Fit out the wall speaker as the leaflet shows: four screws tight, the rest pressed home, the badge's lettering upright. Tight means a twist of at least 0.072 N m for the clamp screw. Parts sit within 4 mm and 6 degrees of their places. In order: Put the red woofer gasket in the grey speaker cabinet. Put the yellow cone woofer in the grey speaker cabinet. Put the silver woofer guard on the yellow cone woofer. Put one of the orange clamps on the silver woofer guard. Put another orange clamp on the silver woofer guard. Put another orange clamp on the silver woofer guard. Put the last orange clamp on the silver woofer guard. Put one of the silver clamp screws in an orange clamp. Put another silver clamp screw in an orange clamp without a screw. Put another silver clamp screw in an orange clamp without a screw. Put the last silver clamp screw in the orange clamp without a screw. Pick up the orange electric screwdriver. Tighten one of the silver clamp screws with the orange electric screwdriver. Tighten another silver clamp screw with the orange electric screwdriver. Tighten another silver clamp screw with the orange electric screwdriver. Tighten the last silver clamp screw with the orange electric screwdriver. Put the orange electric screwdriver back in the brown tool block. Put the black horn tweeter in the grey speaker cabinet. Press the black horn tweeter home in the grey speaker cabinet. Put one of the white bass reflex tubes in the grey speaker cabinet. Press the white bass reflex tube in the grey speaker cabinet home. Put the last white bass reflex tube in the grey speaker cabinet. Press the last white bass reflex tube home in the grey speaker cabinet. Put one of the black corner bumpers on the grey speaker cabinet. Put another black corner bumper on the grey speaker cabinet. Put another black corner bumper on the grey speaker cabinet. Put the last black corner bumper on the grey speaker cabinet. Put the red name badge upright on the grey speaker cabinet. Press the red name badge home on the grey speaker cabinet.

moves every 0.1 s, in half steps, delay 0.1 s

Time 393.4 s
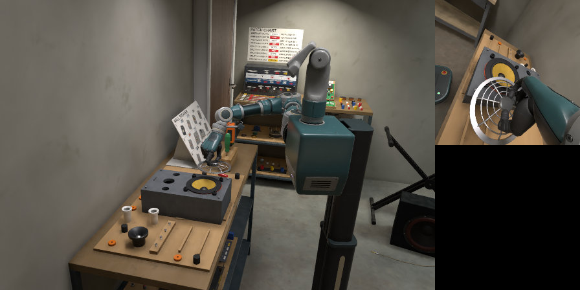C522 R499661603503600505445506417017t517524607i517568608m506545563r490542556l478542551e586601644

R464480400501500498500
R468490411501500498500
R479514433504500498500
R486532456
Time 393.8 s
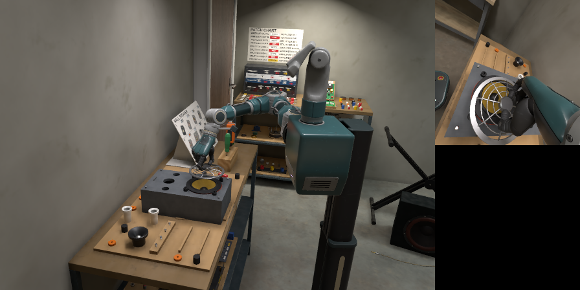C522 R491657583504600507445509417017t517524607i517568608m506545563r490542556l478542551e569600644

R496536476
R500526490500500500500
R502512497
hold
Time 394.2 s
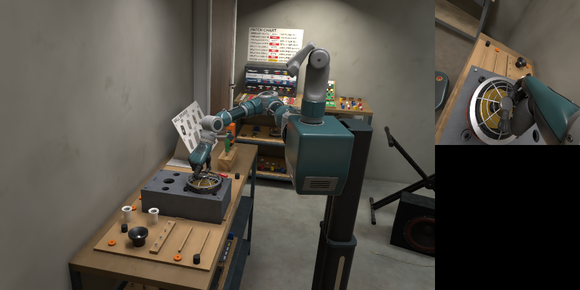C522 R489664578505599509445510417017t517524607i517568608m506545563r490542556l478542551e562600644

hold
R502498497
hold
R502502497
R504512498
R504520498
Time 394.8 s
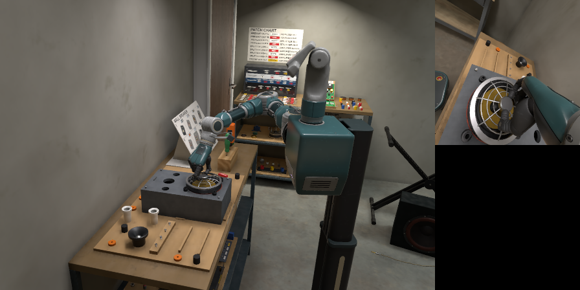C522 R489665578505599509445510417017t517524607i517568608m506545563r490542556l478542551e562601644

R504522498
R502514497
R502506497
hold
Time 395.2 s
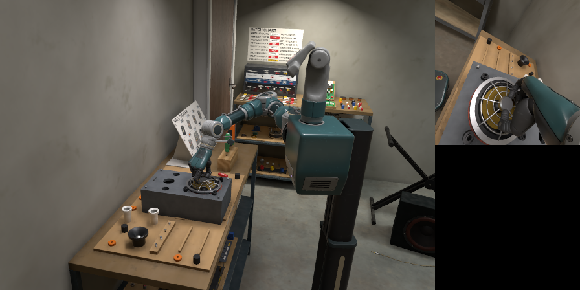C522 R489669578505599509445510417017t517524607i517568608m506545563r490542556l478542551e561601643

hold
R501500498t500505498i501495498
Rt500500501i500499500
Rt500499500i500501500
Rt500498500i500502500
Rt500497500i500503500
Rt499496500i499503500
Rt498493500i499508499m500499504r500500503l500499503
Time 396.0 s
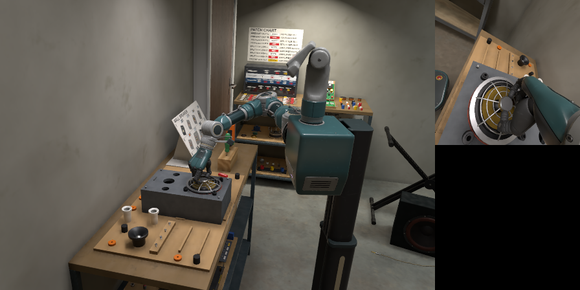C522 R489669578505599509445510417021t517522607i517570608m506545563r490542556l478542551e561601643

Rt498495500m500499506r500499504
Rm500501507r501497504l501498506
Rt500499500m500500506r500499505l501499503
R500492497t501503499i500499500m500500506r500499506l501499505
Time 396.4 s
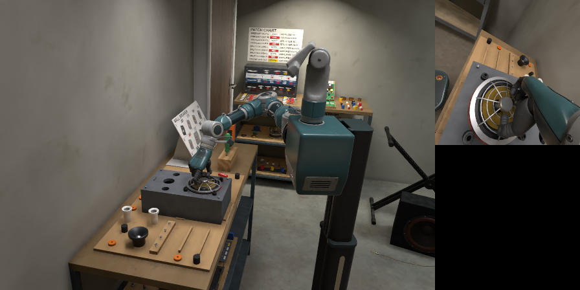C522 R489669578505599509445510417030t515516607i516577607m506544569r490540560l478540555e561601643

R495482496502504501500t501506498i501495499m500499503r500500504l501499503
R475476496502506501500t500503499i500499500m500500503r500500503
R447482493503510500500t500504499i500497499m500499500r500500501
R415490492503512500500t500499501i500500501m500500501l500500501
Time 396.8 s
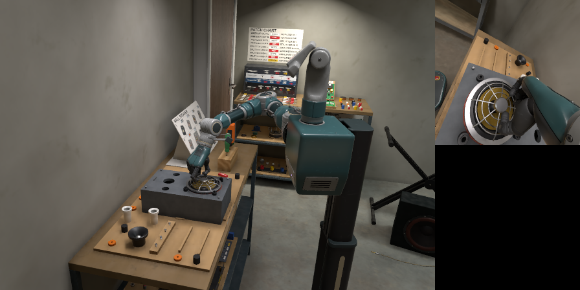C522 R486666578505599509443511418024t516520606i516575607m506544574r490540565l479539559e560601643

R395496491504514501500t500501500i500497500l500501500
R388500490504514501500t501503500i501495499m500500497r500501498l500501498
R386502489504514501500t500499500i500500501m500500501r500500501l501500500
R386504489504514501500i500502500m500500501r500500501l500499501
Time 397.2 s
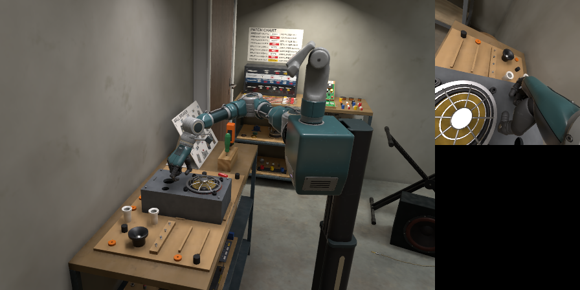C522 R465665576507599511436513424020t516522606i517571607m506543573r490540565l479540558e544602638

R385502491506516502500
R384500492506516502500i500501500
R383500494504516501500
R383504494504514501500e411472425
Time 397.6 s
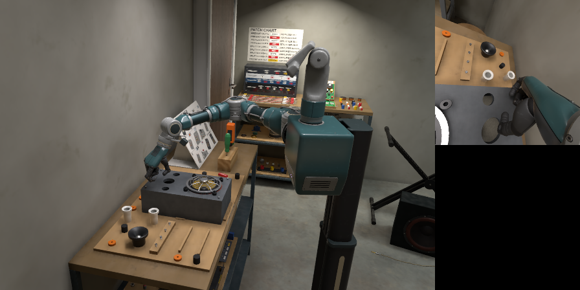C522 R441666575508599514428515432024t516520606i517574607m506544574r490540566l478539560e526603628

R385504491504514501500e413472413
R398514491506514502500
R426542490504516501500
R457572494506516502500
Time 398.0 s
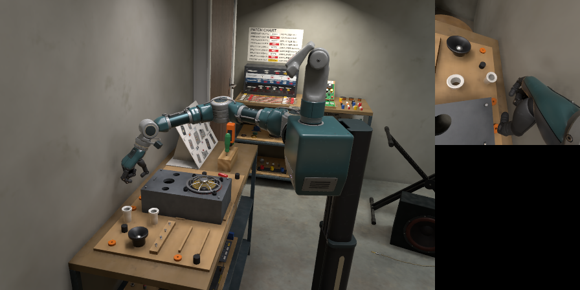C522 R419669574511598515422518440024t516520606i517574608m506544574r490540566l478539560e509601612

R482598496506514502500
R498608496506512499500
R503598500504512501500e486544469
R501572498504510501500
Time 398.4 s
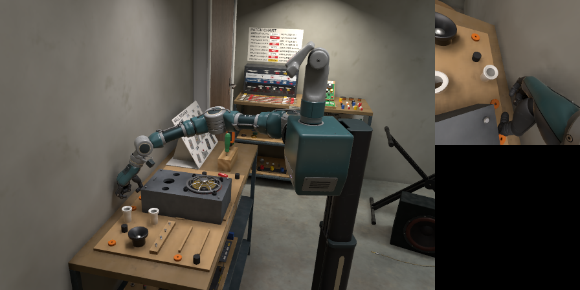C522 R415690573513598517416520449024t516520606i517574608m506544574r490540566l478539560e503612602

R503546500502506501500
R505526497
R504510501502502501500
hold
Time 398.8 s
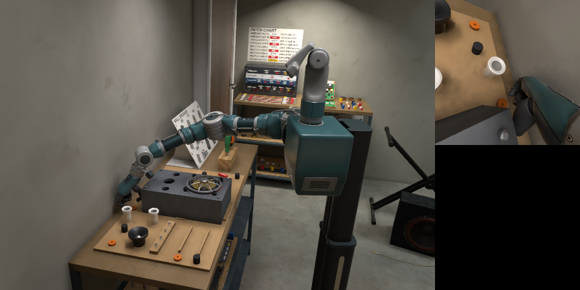C522 R415696573514598517415520452024t516520606i517574608m506544574r490540566l478539560e502614600

hold
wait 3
R504496498
R506496499
hold
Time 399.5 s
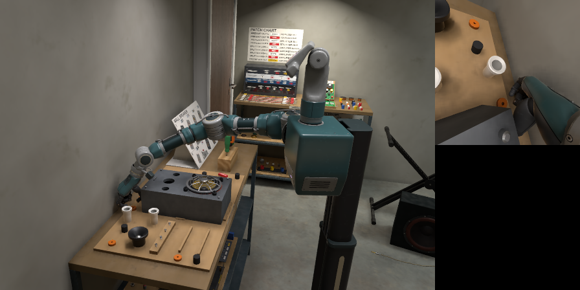C522 R415697574514597518415521452024t516520606i517574608m506544574r490540566l478539560e502614600

R504498498
hold
hold
R505510497
R505522497
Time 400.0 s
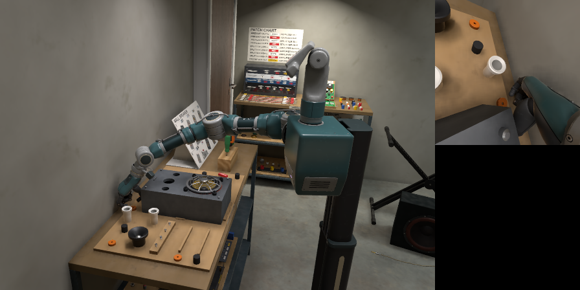C522 R415696574514597518415521452024t516520606i517574608m506544574r490540566l478539560e502614600

R504528498
R503522500
R503514500
hold
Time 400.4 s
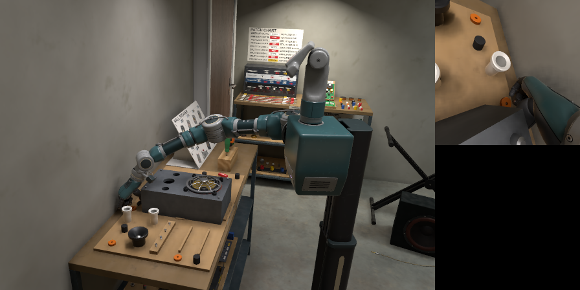C522 R415701574513598518414520452023t516520606i517573607m506544574r490540566l478539560e502617598

hold
Rt500502500i500499501
Rt500504500i500496501
hold
Rt501504500i500496501
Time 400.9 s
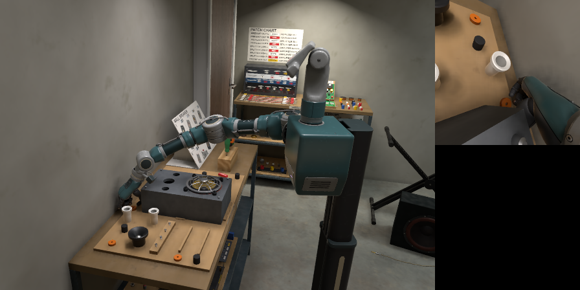C522 R415701574513598517414520452021t516521606i517572606m506544574r490540566l478539560e502618598

Rt501503500i500496501
hold
Rt500502500i500496501
Rt500502500i500496501
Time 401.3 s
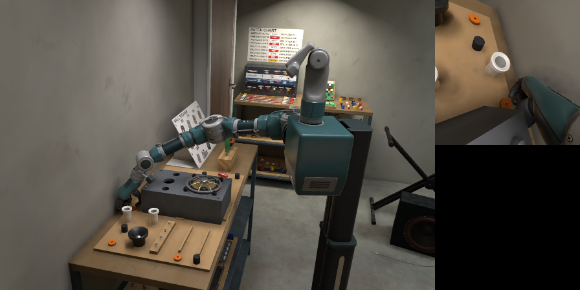C522 R415701573513598517414519452016t517525606i517569607m506544574r490540566l478539560e502618598

Rt500502500i500496501
Rt500503500i500495500
Ri501495500
Rt501503500i501495500
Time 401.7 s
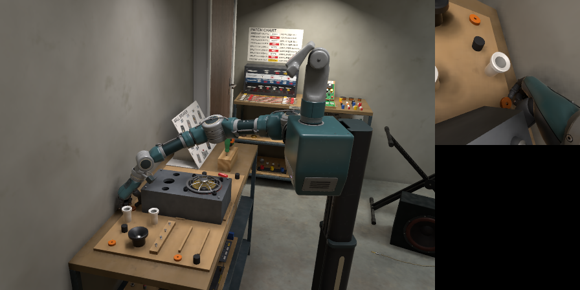C522 R415701573513598517414519452013t517528606i517567608m506544574r490540566l478539560e502618598

Rt500501499i500498499m500500499r500500499l500501499
Rt501504498i501495498m500500497r500500497l501501498
Rt500506497i501493497l501500497
Rm500500497r500500497l501501497
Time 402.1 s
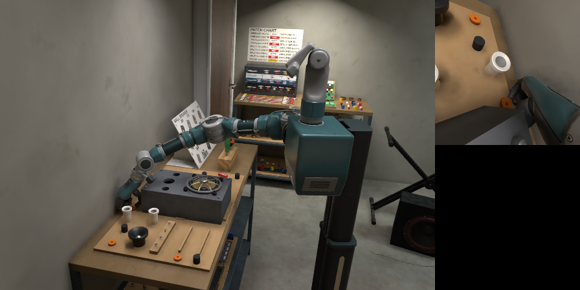C522 R415701573513598517414520452012t517528606i517566607m506544573r490540565l478539559e502618598

R507502501t500507497i501492498m500500497r500500497
R507494501t501507497m500500497r500500497l501500498
R508482499m500500497r500500497l500500498
R504464498500500500500m500500497r500500497l500500498
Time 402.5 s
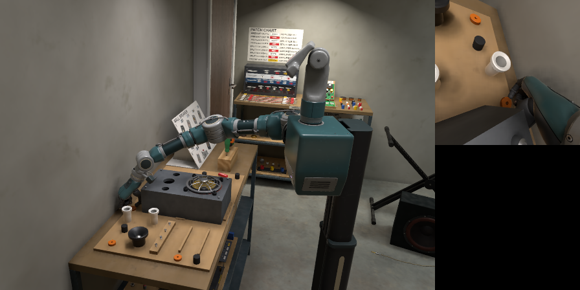C522 R415701574513598518414520452012t517528606i517566608m506544569r490540561l479540556e502617599

R502452497
R502456497m500500497r500501497l500501498
R504470495
R502486497m500500497l500501498
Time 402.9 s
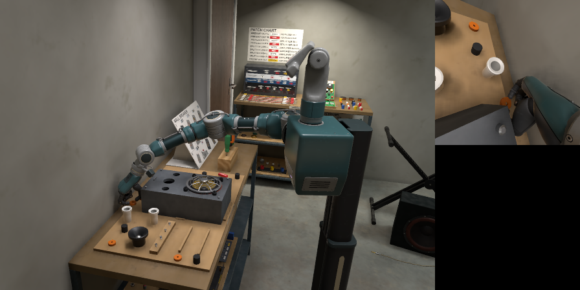C522 R415694574513598517414520452012t517528606i517566608m506544566r490540559l479540554e503613602

R501494498
Rm500501498r500501499l500501499
hold
hold
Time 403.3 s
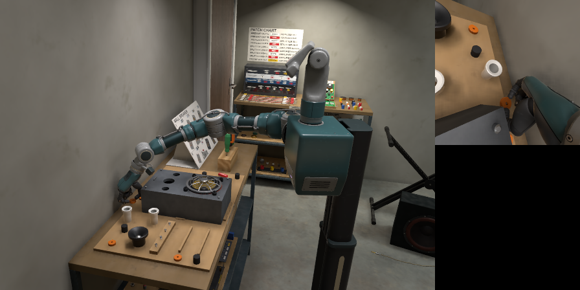C522 R415692573513598518415520452012t517528606i517566608m506545563r490542556l478542551e503612602

R504484498r499502499
R504466498
R503434500e501462511
R506410499
R518400504499502502500
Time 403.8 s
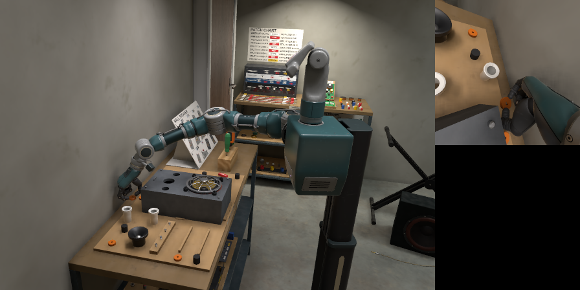C522 R415686574513598518415520452012t517528606i517566608m506545563r490543556l478542551e503609604

R538414510
R567442522
R589468532499502502500e565470576
R606486537
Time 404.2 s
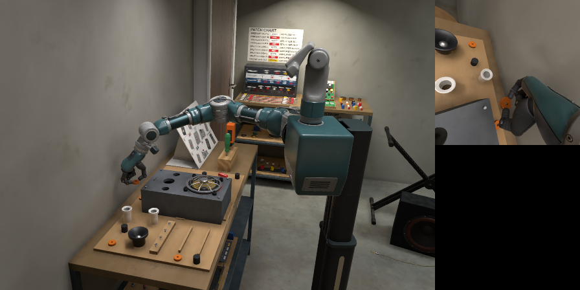C522 R422669576512598517414519453012t517528606i517566608m506545563r490543556l478542551e510599613

R610490538
R610492538498502499500
R607494539
R606494537498502499500e595500557
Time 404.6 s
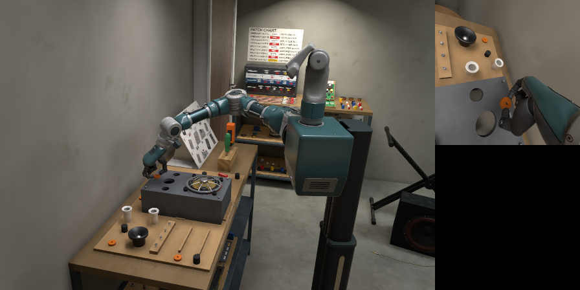C522 R443667584511598516413518454012t517528606i517566608m506545563r490543556l478542551e527596629

R606494537e594504549
R604492536500502500500e601508544
R601492536e606512537
R588494531
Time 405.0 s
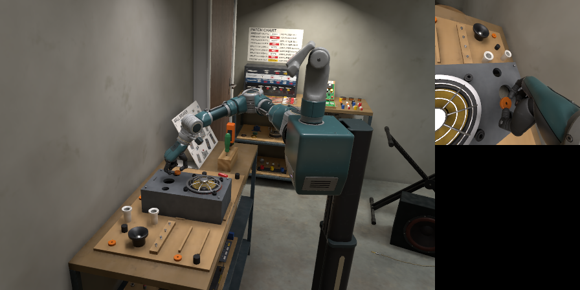C522 R464666592511598515412517455012t517528606i517566608m506545563r490543556l478542551e547597640

R570498525498500499500
R543508513
R522516505
R508512499
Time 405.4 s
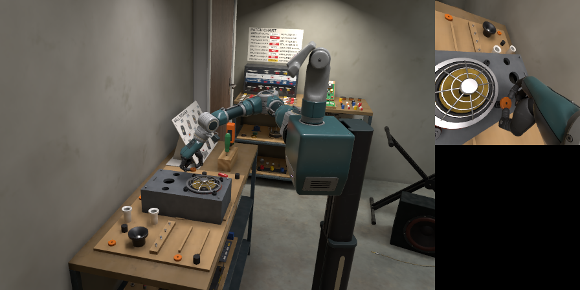C522 R478665597511598514412516455012t517528606i517566608m506545563r490543556l478542551e562599644

R504504498
hold
hold
R502500497499502504500
R502502497498502506500
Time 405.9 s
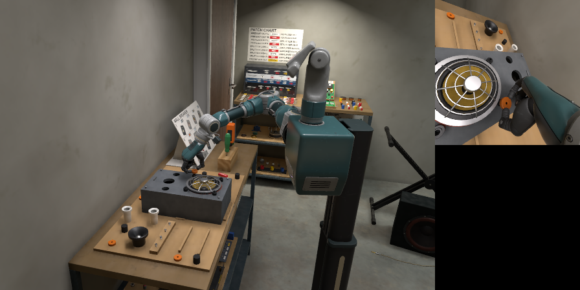C522 R479667597511598514412517455012t517528606i517566608m506545563r490543556l478542551e563600644

R502504497497500508500
R502504497497500508500
R504506495497500508500
R504508495497500508500
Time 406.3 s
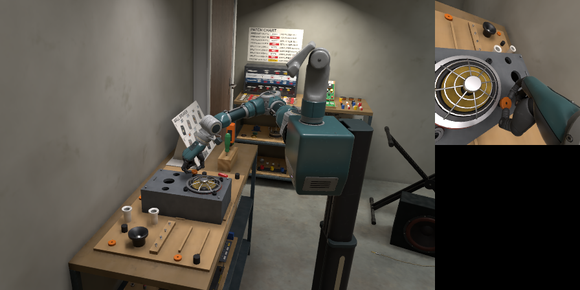C522 R479668597507599512411512455012t517528606i517566608m506545563r490543556l478542551e565600644

R502512497
R501512498
R501508498
hold
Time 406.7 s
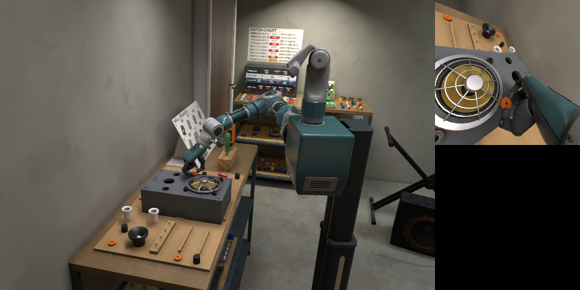C522 R479670597504599511411508455012t517528606i517566608m506545563r490543556l478542551e566601644

hold
Rt501504499i501496498
Rt500499500i500499500
Ri500501500
Rt500498500i500502500
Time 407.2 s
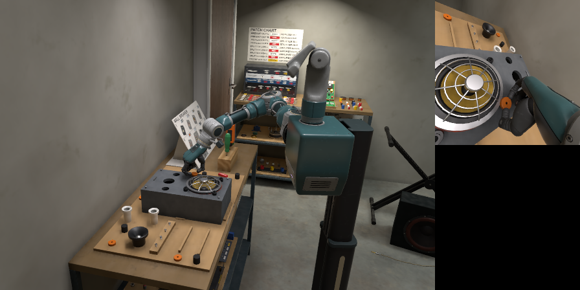C522 R479671597504599511411508455013t517527606i517566608m506545563r490543556l478542551e566601644

Rt500497500i500503500
Rt499497500i499503500
Rt499494501i499506500m500499504r500498504l501498502
Rt499495500m500498507r500499504l500499503
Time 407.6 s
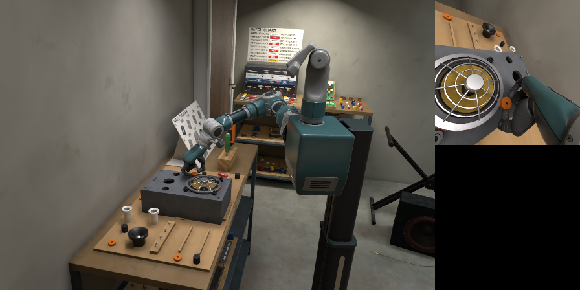C522 R479671597504599511411508455019t516524606i517570608m506544563r490543556l478542552e566601644

Rm500498508r500498507l501498505
Rt500499500m500500506l500499504
R502492497500504500500m500501505r500500504
R500478497501510498500r500500502l500500502
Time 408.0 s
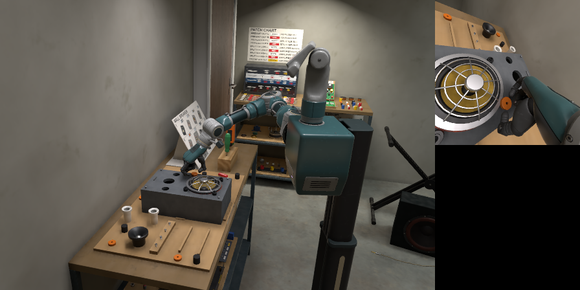C522 R479671597504599511411508455023t516520606i516574608m506543571r490541563l478540557e566601644

R489466494504522498500r500500502
R475460493505534497500l501500502
R456466491505546497500r500500502
R439480493507552495500r500499501
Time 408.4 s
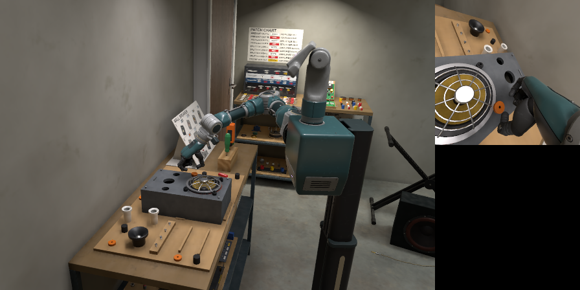C522 R474664596509599512403511477023t516520607i516574608m506544574r490541565l479540559e560599643

R428494494507552495500e404482473
R423500495505552494500e402478466
R421502496505554494500
R423502498505554494500
